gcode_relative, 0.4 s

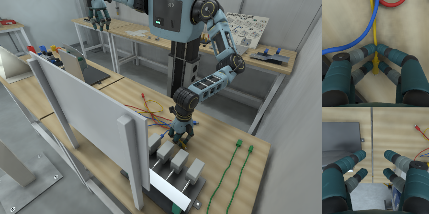R 397 -199 1149, 0 0 -100, -8 100 0, 29, tips 19 -23 131, 19 22 131, -19 23 131, -19 -23 131. L 479 400 815, 0 0 -100, -94 34 0, 0, tips 18 8 129, 19 -6 129, -19 -11 131, -19 12 131. Base. Camera 872 618 1360, -59 -50 -64, -66 75 2

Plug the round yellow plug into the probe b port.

T1 G91 G1 X0.0 Y0.0 Z0.0 A0.0 B0.0 C0.0 S29.4
T2 G91 G1 X0.0 Y0.5 Z1.3
T2 M100 (index) 0.0 -1.3 0.9
T2 M100 (middle) 0.0 -0.6 1.9
T2 M100 (ring) 0.0 1.6 1.0
